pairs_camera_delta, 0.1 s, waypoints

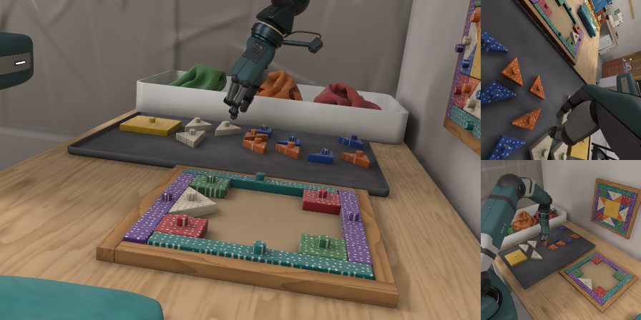R -2 -99 960, -24 76 61, -52 43 -74, 11, tips 15 29 124, 15 65 125, 6 44 74. Base. Camera 1033, 9 -96 -28

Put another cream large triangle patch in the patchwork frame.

position x=-4 y=-3 z=+28 rotation rx=-8.8 ry=+4.7 rz=+3.5 grip=-1 thumb thumb_x=+0 thumb_y=+1 thumb_z=+0 index index_x=+0 index_y=-1 index_z=+0 middle middle_x=+0 middle_y=+0 middle_z=+0 | base forward=+0 left=+0 turn_left=+0.0
